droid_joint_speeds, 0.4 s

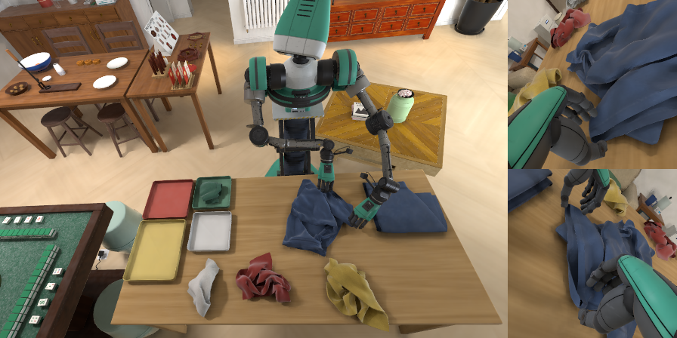R joints 59 4 -89 90 18 -89 91, 428 116 35, 0 0 -100, 100 -9 0, 36, tips 15 21 125, 21 72 125, 4 72 126, -12 73 121, -28 75 109. L joints 54 31 -45 56 79 -60 -52, 616 217 35, 0 0 -100, -57 82 0, 40, tips 15 -20 124, 21 -74 125, 4 -75 125, -13 -75 122, -28 -77 109. Torso joints 286. Base. Camera 1131 -152 1108, -61 -8 -79, -1 100 -9

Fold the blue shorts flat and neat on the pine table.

[-0.06, -0.02, -0.04, -0.10, -0.06, 0.09, 0.02, 0.62, 0.000, 0.000, 0.000, 0.000, 0.000, 0.000, 0.000, 0.000, 0.000, 0.000, 0.000, 0.000, 0.000, 0.000, 0.000, -0.03, -0.06, 0.01, -0.13, 0.01, 0.06, -0.11, 0.59, 0.000, 0.000, 0.000, 0.000, 0.000, 0.000, 0.000, 0.000, 0.000, 0.000, 0.000, 0.000, 0.000, 0.000, 0.000, 0.000, 0.000, 0.000, 0.000]
